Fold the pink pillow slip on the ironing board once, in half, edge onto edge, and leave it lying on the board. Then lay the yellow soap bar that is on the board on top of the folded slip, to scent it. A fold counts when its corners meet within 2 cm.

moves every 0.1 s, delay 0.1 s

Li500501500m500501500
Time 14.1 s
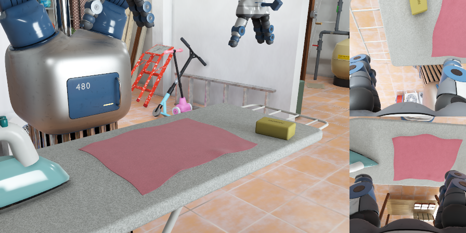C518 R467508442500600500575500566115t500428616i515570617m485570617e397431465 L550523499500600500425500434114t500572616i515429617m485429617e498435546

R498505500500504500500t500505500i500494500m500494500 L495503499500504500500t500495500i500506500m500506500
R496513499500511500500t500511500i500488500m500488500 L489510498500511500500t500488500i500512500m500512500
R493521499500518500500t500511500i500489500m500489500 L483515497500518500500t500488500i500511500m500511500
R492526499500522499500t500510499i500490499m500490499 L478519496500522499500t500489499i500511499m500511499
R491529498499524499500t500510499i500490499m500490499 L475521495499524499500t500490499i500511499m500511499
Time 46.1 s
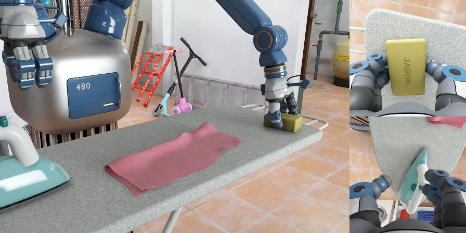C518 R430531405500600500567500426053t500461616i515536617m485537617e387438456 L572575480521597486443500418049t500535615i515464617m485464617e511480530

L482467486502512501500
L472472479503518501500
L467480474503522501500
L465487472502524502500
L465490472502524502500
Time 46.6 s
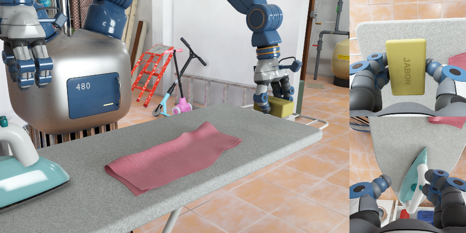C518 R430531405500600500567500426053t500461616i515536617m485537617e387438456 L560561471515598485423502436049t500535615i515464617m485464617e506468528

L464492472501524502500
L463495472501524501500e494501493
L464497472500524501500e495504492
L465499473500524501500
L464500472499525501500
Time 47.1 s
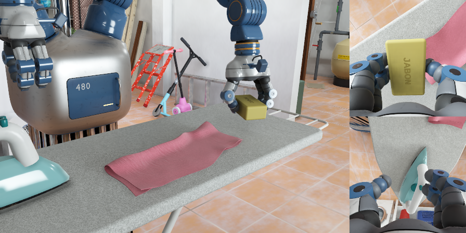C518 R430531405500600500567500426053t500461616i515536617m485537617e387438456 L541558456504598483403500477049t500535615i515464617m485464617e502468523

L463503472499525502500
L464503472498524501500
L465506473498523501500
L465508473497523501500
L467512475497522500500
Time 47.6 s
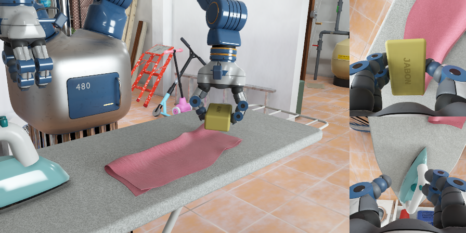C518 R430531405500600500567500426053t500461616i515536617m485537617e387438456 L521560440494598481403499524049t500535615i515464617m485464617e496475515

L471515478497520500500
L479519484497514501500
L488522491498508500500
L493519495499504500500
L496514497499502500500
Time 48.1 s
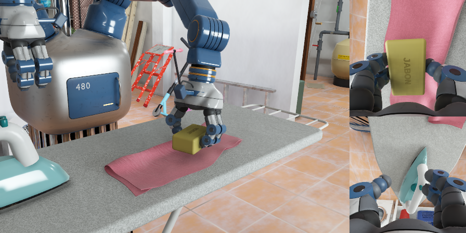C518 R430531405500600500567500426053t500461616i515536617m485537617e387438456 L507570430487597480415500553049t500535615i515464617m485464617e490489509

L498507499
hold
L500498501500500500500
hold
L500499500t500487496i500513497m500512497
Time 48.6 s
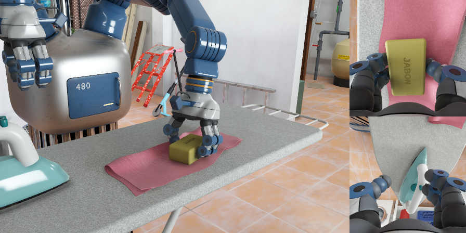C518 R430531405500600500567500426053t500461616i515536617m485537617e387438456 L506574429486597479417500555049t500535615i515464617m485464617e488493508

Lt500495499i500504499m500504499
Lt500501500i500499500m500499500
Lt500501500i500499500m500499500
Lt500502500i500498500m500498500
Lt500502500i500498500m500498500
Lt500506500i500494500m500494500
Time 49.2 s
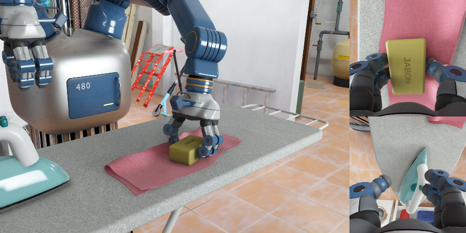C518 R430531405500600500567500426053t500461616i515536617m485537617e387438456 L506574429486597479417500555053t500538615i515462617m485462617e488493508

Lt500509500i500493500m500493500
hold
Lt500505500
hold
hold
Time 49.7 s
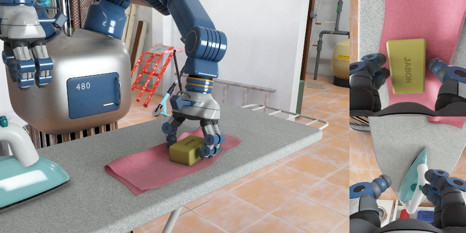C518 R430531405500600500567500426053t500461616i515536617m485537617e387438456 L506574429486597479417500555069t500547615i515455617m485455617e488493508

L500497500
L500485500
L499470501
L498457504
L496451508
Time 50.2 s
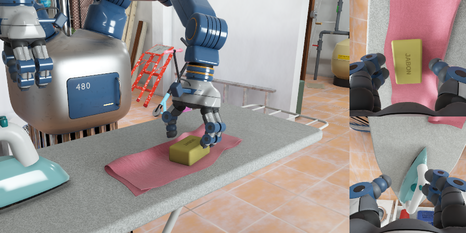C518 R430531405500600500567500426053t500461616i515536617m485537617e387438456 L506565429486597479417500555069t500547615i515455617m485455617e489487509

L493452516
L490457525
L488464529
L487471529e505460526
L489479525
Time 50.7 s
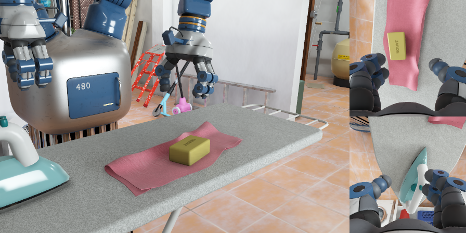C518 R430531405500600500567500426053t500461616i515536617m485537617e387438456 L501542440487597479416501555069t500547615i515455617m485455617e493458519

L492485520
L495492511
hold
hold
hold
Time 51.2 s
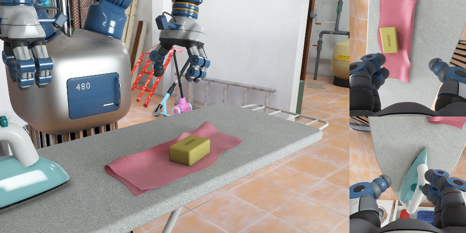C518 R430531405500600500567500426053t500461616i515536617m485537617e387438456 L498536447486597479416500555069t500547615i515455617m485455617e494448527

hold
hold
L500500500
hold
hold
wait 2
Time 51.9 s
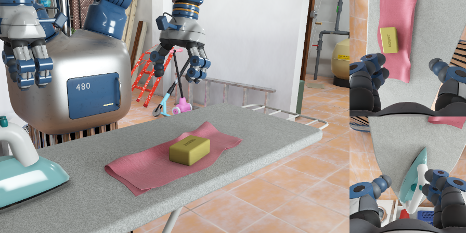C518 R430531405500600500567500426053t500461616i515536617m485537617e387438456 L499536447486597479417500555069t500547615i515455617m485455617e494448526

hold
hold
hold
hold
hold
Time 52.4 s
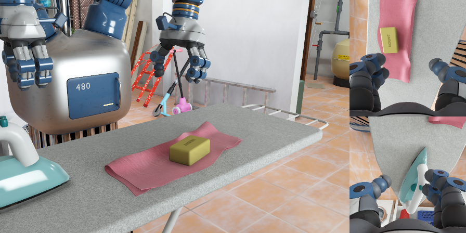C518 R430531405500600500567500426053t500461616i515536617m485537617e387438456 L499536447486597479417500555069t500547615i515455617m485455617e494448526

done
